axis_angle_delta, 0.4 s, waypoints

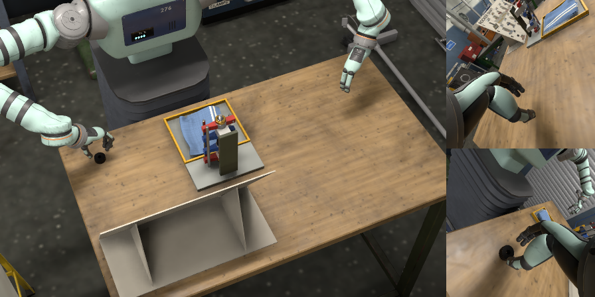R 330 -267 46, 0 0 -100, -26 97 0, 36, tips 12 15 105, 17 64 105, 3 64 106. L 433 459 103, 0 0 -100, -64 77 0, 40, tips 13 -13 104, 18 -65 105, 3 -66 105. Base. Camera 1533 -394 1549, -56 24 -79, 40 92 -1

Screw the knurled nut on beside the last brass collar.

right position: 0.0 0.1 -3.3; rotation: -0.61 0.58 0.53 0.2; gripper: 4.3; thumb: 0.0 -0.4 0.0; index: 0.0 0.3 0.0; middle: 0.0 0.3 0.0
left position: 0.1 0.0 0.0; rotation: -0.93 0.37 -0.02 0.1; gripper: 4.0; thumb: 0.0 0.1 0.0; index: 0.0 0.0 0.0; middle: 0.0 0.0 0.0
base: 0.0 0.0 0.0
